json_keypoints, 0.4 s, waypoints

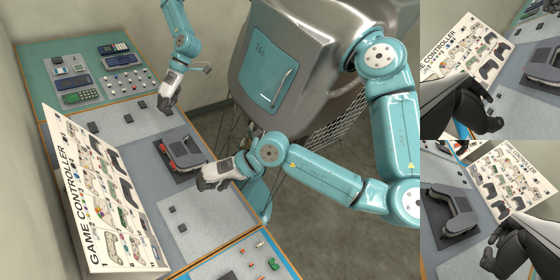R 359 -151 84, 1 0 -100, 90 44 1, 0, tips 17 36 107, 18 58 108, 6 43 74. L 399 191 110, 0 0 -100, -91 42 0, 21, tips 15 -22 124, 15 -72 125, 7 -43 74. Base. Camera 687 462 756, -44 -49 -76, -84 52 15
{"right": {"points": [357.6, -151.3, 203.9, 349.6, -155.6, 83.8, 367.6, -146.7, 84.0], "thumb": [17.3, 36.1, 106.6], "index": [18.3, 58.4, 107.8], "middle": [6.0, 43.2, 73.7]}, "left": {"points": [399.1, 191.2, 230.2, 381.0, 199.4, 110.1, 418.0, 182.1, 110.2], "thumb": [15.2, -21.9, 124.2], "index": [15.0, -72.2, 125.3], "middle": [6.7, -43.3, 74.2]}, "base": [0.0, 0.0, 0.000]}

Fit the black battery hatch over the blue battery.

{"right": {"points": [352.5, -179.0, 204.1, 344.2, -183.8, 84.0, 361.6, -173.9, 84.1], "thumb": [17.3, 36.0, 106.6], "index": [18.1, 57.8, 107.5], "middle": [5.9, 43.4, 74.0]}, "left": {"points": [399.2, 191.2, 229.6, 380.9, 199.5, 109.5, 418.0, 182.3, 109.7], "thumb": [15.2, -21.7, 124.2], "index": [15.0, -72.0, 125.3], "middle": [6.6, -43.3, 74.3]}, "base": [0.1, 0.0, 0.000]}
